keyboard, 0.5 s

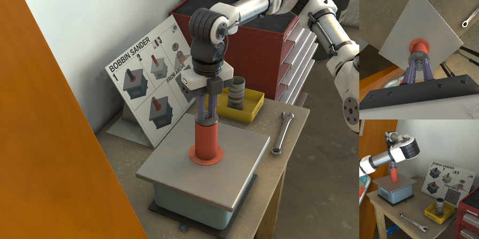R 49 593 794, 0 100 0, 90 0 44, 18. Base. Camera 877, -2 61 79, 100 3 0

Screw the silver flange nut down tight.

> e57 x18
